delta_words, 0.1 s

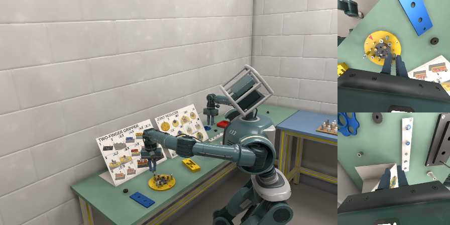R 284 747 1943, -7 99 -11, 80 -1 -60, 19. L -135 747 1295, 0 100 -1, -100 0 9, 13. Base. Camera 861, -2 31 95, 100 6 0

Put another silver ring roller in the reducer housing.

R left 28 away 52 cw 3 L left 2 down 22 away 11 tipaway 0 close 13 B500500500
